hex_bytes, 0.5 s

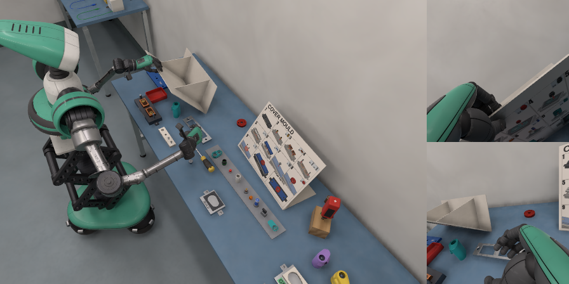R -117 1083 957, -49 57 66, 80 0 60, 45, tips 15 17 124, 21 76 126, 4 77 125, -13 78 122, -27 79 109. L -288 1023 1352, 61 74 27, -70 67 -26, 0, tips 15 -41 124, 22 -54 125, 2 -52 126, -13 -52 121, -28 -50 109. Base. Camera 1237, 1 77 63, 100 -1 0

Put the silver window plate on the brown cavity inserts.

8008008008008008008748008008008008008008008008008008008008008008007E067B8296B18107DDFFF800800800800800800800800800800800800800800800800800800
